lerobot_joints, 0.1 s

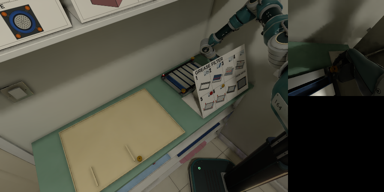R joints 62 104 -117 91 -89 73 -9, 65 -591 913, 0 1 -100, -99 10 0, 8, tips 8 31 125, 21 63 125, 7 45 70, -10 42 61, -21 41 56. Torso joints 845. Base. Camera 479 275 1649, 8 -65 -76, -100 -5 -7
{"j1.pos": 61.9, "j2.pos": 103.8, "j3.pos": -117.1, "j4.pos": 90.7, "j5.pos": -88.8, "j6.pos": 72.5, "j7.pos": -8.7, "grip.pos": 8, "thumb_x.pos": 8.2, "thumb_y.pos": 30.7, "thumb_z.pos": 124.7, "index_x.pos": 20.6, "index_y.pos": 63.1, "index_z.pos": 125.2, "middle_x.pos": 6.9, "middle_y.pos": 44.5, "middle_z.pos": 69.6, "ring_x.pos": -10.4, "ring_y.pos": 41.9, "ring_z.pos": 60.8, "little_x.pos": -21.2, "little_y.pos": 40.5, "little_z.pos": 55.8, "t1.pos": 844.9, "forward.pos": 0.0, "left.pos": 0.0, "turn_left.pos": 0.0}

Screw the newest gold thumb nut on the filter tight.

{"j1.pos": 61.9, "j2.pos": 103.8, "j3.pos": -117.1, "j4.pos": 90.6, "j5.pos": -88.7, "j6.pos": 72.5, "j7.pos": -8.7, "grip.pos": 0, "thumb_x.pos": 17.9, "thumb_y.pos": 43.2, "thumb_z.pos": 120.7, "index_x.pos": 17.1, "index_y.pos": 52.6, "index_z.pos": 121.3, "middle_x.pos": 6.9, "middle_y.pos": 44.5, "middle_z.pos": 68.8, "ring_x.pos": -10.4, "ring_y.pos": 41.9, "ring_z.pos": 60.8, "little_x.pos": -21.1, "little_y.pos": 40.5, "little_z.pos": 55.9, "t1.pos": 844.9, "forward.pos": 0.0, "left.pos": 0.0, "turn_left.pos": 0.0}
